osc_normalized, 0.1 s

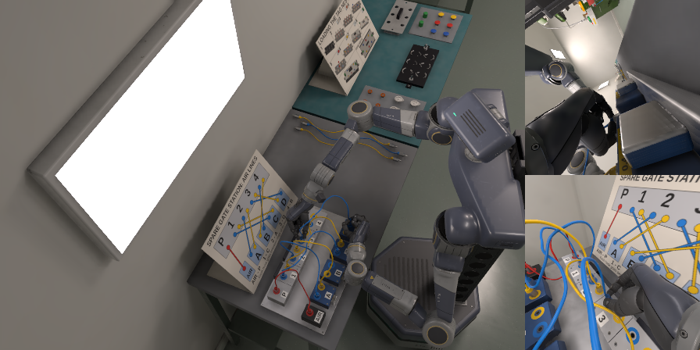R 550 135 79, -18 56 -81, 96 28 -2, 0, tips 16 36 125, 17 56 126, 7 45 63, -10 43 56, -22 42 51. L 382 46 78, 59 -78 -19, 79 61 -7, 0, tips 15 -36 106, 19 -55 108, 6 -45 63, -10 -43 56, -22 -41 50. Base. Camera 416 885 1633, 16 -53 -83, -98 -14 -11

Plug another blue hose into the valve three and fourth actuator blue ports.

[-0.003, 0.002, -0.013, 0.000, 0.000, 0.000, 1.00, 0.000, 0.000, 0.000, 0.000, 0.000, 0.000, 0.000, 0.000, 0.000, 0.000, 0.000, 0.000, 0.000, 0.000, 0.000, 0.000, 0.000, 0.000, 0.000, 0.000, 0.000, 1.00, 0.000, 0.000, 0.000, 0.000, 0.000, 0.000, 0.000, 0.000, 0.000, 0.000, 0.000, 0.000, 0.000, 0.000, 0.000, 0.000, 0.000, 0.000]
